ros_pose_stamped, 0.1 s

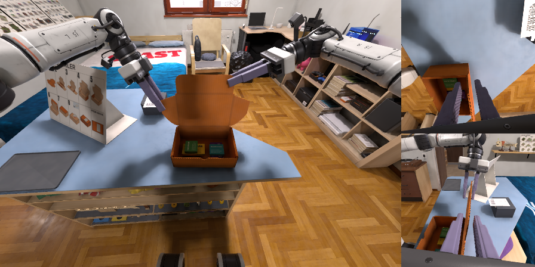R 597 -101 263, -4 91 -41, 99 -1 -11, 22. L 588 146 169, -11 -40 -91, 99 1 -12, 29. Base. Head 0 46. Camera 150 0 470, 69 0 -72, 0 -100 0
right_pose: {position: {x: 0.5969, y: -0.1013, z: 0.2628}, orientation: {x: -0.616, y: -0.570, z: -0.351, w: 0.415}}
right_gripper: {position: 0.0224}
left_pose: {position: {x: 0.5876, y: 0.1461, z: 0.1691}, orientation: {x: 0.679, y: 0.703, z: -0.186, w: 0.103}}
left_gripper: {position: 0.0289}
base: {forward: 0.0000, left: 0.0000, turn_left: 0.000}
head: {pan: 0.001, tilt: 0.804}

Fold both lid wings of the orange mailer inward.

right_pose: {position: {x: 0.5959, y: -0.0874, z: 0.2577}, orientation: {x: -0.613, y: -0.569, z: -0.353, w: 0.419}}
right_gripper: {position: 0.0001}
left_pose: {position: {x: 0.5866, y: 0.1391, z: 0.1541}, orientation: {x: 0.683, y: 0.699, z: -0.184, w: 0.107}}
left_gripper: {position: 0.0000}
base: {forward: 0.0000, left: -0.0001, turn_left: 0.000}
head: {pan: 0.002, tilt: 0.804}
